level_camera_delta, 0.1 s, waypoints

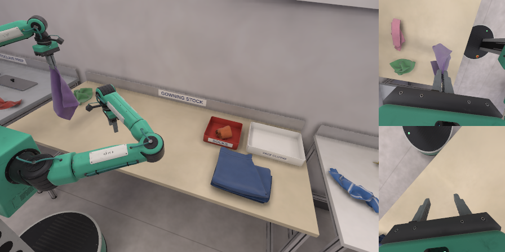R -364 703 845, 0 100 1, -60 -1 80, 61. L -710 473 1053, 0 100 1, -29 1 -96, 4. Base. Camera 901, 4 62 78, 100 -7 0

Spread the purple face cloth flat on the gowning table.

R500500500500501501500 L500501500500501500496 B500500500
